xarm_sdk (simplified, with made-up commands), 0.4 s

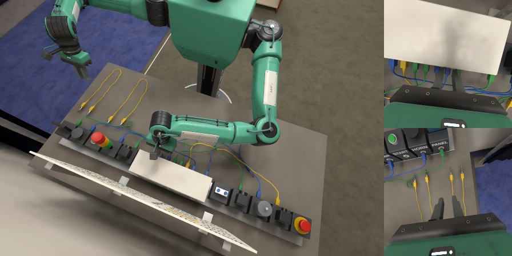R 472 -445 191, 25 1 -97, 0 -100 -1, 21. L 640 3 82, 26 -1 -97, 0 -100 1, 21. Base. Camera 784 187 819, -38 -13 -91, -37 93 2
right.set_servo_cartesian([471.6, -444.9, 190.9, -179.5, -14.6, -0.1])
right.set_gripper_position(162)
left.set_servo_cartesian([639.7, 3.5, 81.8, 179.6, -15.1, 0.0])
left.set_gripper_position(161)
base.move(0.0, 0.0, 0.0)

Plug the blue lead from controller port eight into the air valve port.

right.set_servo_cartesian([471.4, -445.0, 190.9, -179.6, -14.6, -0.1])
left.set_servo_cartesian([619.9, 55.1, 115.4, 179.7, -15.1, 7.5])
base.move(0.2, 0.0, 0.0)
